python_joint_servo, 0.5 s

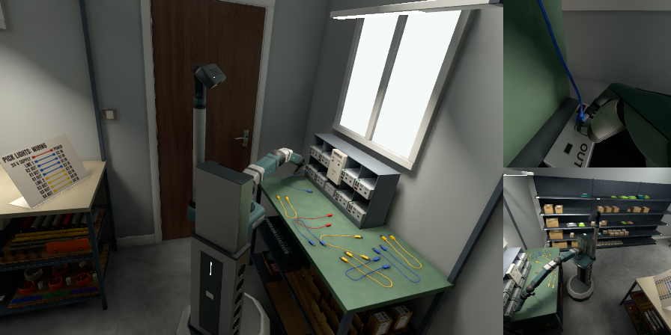R joints 0 75 40 6 -68, 922 -25 77, 57 -56 -60, 67 74 -4, 3, tips 18 33 124, 16 57 125, 6 45 63. Torso joints 637. Base. Camera -932 -607 918, 79 45 -41, 53 -84 10
arm.servo_j([0.000, 1.309, 0.692, 0.100, -1.182])
arm.gripper.move(0.003)
arm.move_thumb(0.018, 0.033, 0.124)
arm.move_index(0.016, 0.057, 0.125)
arm.move_middle(0.006, 0.045, 0.063)
torso.move(0.637)
base.move(0.000, 0.000, 0.000)

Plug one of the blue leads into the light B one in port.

arm.servo_j([0.009, 1.342, 0.635, 0.117, -1.185])
arm.gripper.move(0.000)
arm.move_thumb(0.020, 0.070, 0.105)
arm.move_index(0.024, 0.021, 0.104)
